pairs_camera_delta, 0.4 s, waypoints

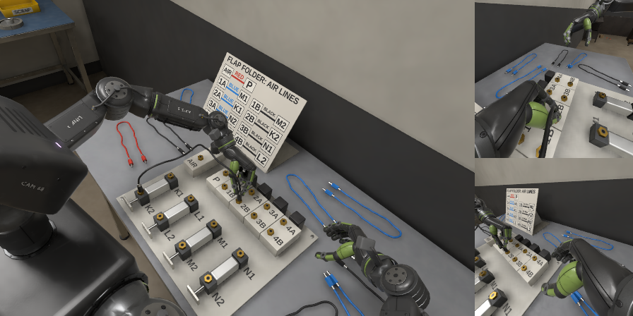R 217 210 749, -64 26 73, 47 -61 63, 60, tips 15 10 125, 21 84 125, 4 85 125, -12 85 122, -28 87 110. L 8 102 931, -13 98 13, -99 -13 6, 0, tips 15 -37 125, 16 -55 126, 7 -44 65, -10 -41 58, -21 -40 53. Base. Camera 826, 6 -70 -71

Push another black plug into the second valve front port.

R: position x=+0 y=+0 z=+0 grip=+1 thumb thumb_x=+0 thumb_y=+0 thumb_z=+0 index index_x=+0 index_y=+0 index_z=+0 middle middle_x=+0 middle_y=+0 middle_z=+0 ring ring_x=+0 ring_y=+0 ring_z=+0 | L: position x=+0 y=+7 z=+6 rotation rx=+0.1 ry=+0.0 rz=+0.0 grip=+1 thumb thumb_x=+2 thumb_y=-17 thumb_z=-6 index index_x=+3 index_y=+16 index_z=-7 middle middle_x=+0 middle_y=-1 middle_z=-2 ring ring_x=+0 ring_y=-1 ring_z=-1 little little_x=+0 little_y=-1 little_z=-2
